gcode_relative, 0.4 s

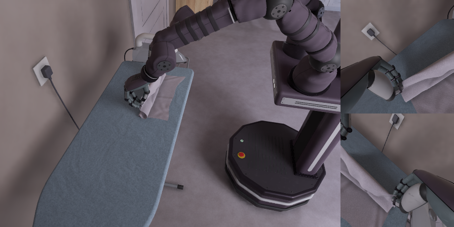R 707 170 950, -1 0 -100, 99 11 -1, 0, tips 15 42 138, 20 54 141, 4 49 140, -12 45 136, -27 47 121. L 721 424 951, -2 0 -100, -100 2 2, 0, tips 15 -39 138, 21 -51 140, 4 -48 140, -12 -44 136, -27 -47 121. Camera 437 1115 1622, 16 -69 -71, -97 -22 -1

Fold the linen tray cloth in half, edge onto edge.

T1 G91 G1 X-15.2 Y0.2 Z-15.2
T2 G91 G1 X-14.6 Y-1.2 Z-15.4
